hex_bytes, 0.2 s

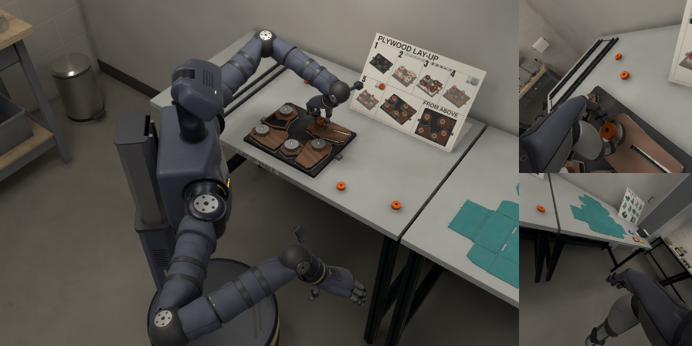R 141 1196 719, 0 100 0, 100 0 8, 96, tips 15 -12 123, 21 106 124, 4 106 125, -13 107 122, -28 104 102. L 171 1286 1506, 0 100 0, 53 0 -85, 31, tips 15 -23 124, 23 -69 125, 6 -69 125, -10 -40 66, -22 -39 60. Base. Camera 1351, -3 72 69, 100 4 0

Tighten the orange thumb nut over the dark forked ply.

8008008008008008000008008008008008008008008008008008008008008008008007F8802802800837BF48027E8800800830800800830800800800800800800800800800800
